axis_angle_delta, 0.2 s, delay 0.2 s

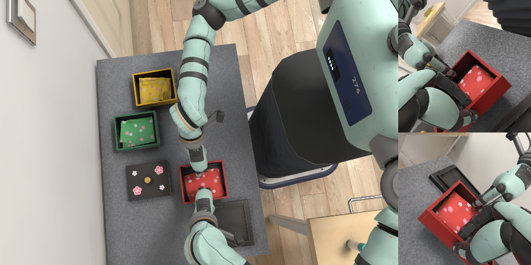R 429 75 65, 0 -1 -100, 10 99 -1, 0, tips 13 34 103, 16 46 104, 3 47 104. L 438 175 66, 0 0 -100, 11 99 0, 0, tips 13 -32 104, 17 -45 105, 4 -45 106. Base. Camera 440 169 918, -3 -21 -98, -97 23 -2

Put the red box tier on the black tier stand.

right position: -1.0 3.6 0.0; rotation: 0.68 -0.68 -0.27 0.1; gripper: 0.0; thumb: 0.1 1.5 -0.6; index: 0.0 -1.2 -0.5; middle: 0.0 -0.4 -0.2
left position: -0.9 3.5 0.0; rotation: 0.68 0.72 0.11 0.2; thumb: 0.2 -1.9 -0.8; index: -0.1 1.2 -0.5; middle: 0.0 0.8 -0.4
base: 0.0 0.0 0.0
